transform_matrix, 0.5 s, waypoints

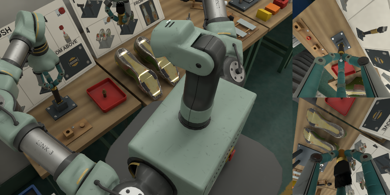R 495 -345 240, 0 0 -100, 96 -28 1, 21, tips 0 -16 147, 15 9 146, -18 10 147. L 554 -16 149, 0 0 -100, 97 -23 0, 6, tips 0 11 146, 10 -6 147, -9 -5 147. Base. Camera -93 349 895, 36 -51 -78, -83 -56 -1
right matrix: 0.277 0.961 0.005 0.495 0.961 -0.277 -0.004 -0.345 -0.003 0.006 -1.000 0.240; gripper: 0.021; thumb: 0.000 -0.016 0.147; index: 0.015 0.009 0.146; middle: -0.018 0.010 0.147
left matrix: 0.227 0.974 0.001 0.554 0.974 -0.227 0.002 -0.016 0.002 0.001 -1.000 0.149; gripper: 0.006; thumb: 0.000 0.011 0.146; index: 0.010 -0.006 0.147; middle: -0.009 -0.005 0.147
base: 0.000 0.000 0.000

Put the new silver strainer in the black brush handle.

right matrix: 0.277 0.961 0.005 0.495 0.961 -0.277 -0.005 -0.345 -0.003 0.006 -1.000 0.240; gripper: 0.006; thumb: -0.001 -0.014 0.146; index: 0.009 0.009 0.144; middle: -0.008 0.006 0.143
left matrix: 0.227 0.974 0.001 0.555 0.974 -0.227 0.001 -0.016 0.002 0.001 -1.000 0.146; thumb: 0.000 0.012 0.146; middle: -0.009 -0.006 0.147
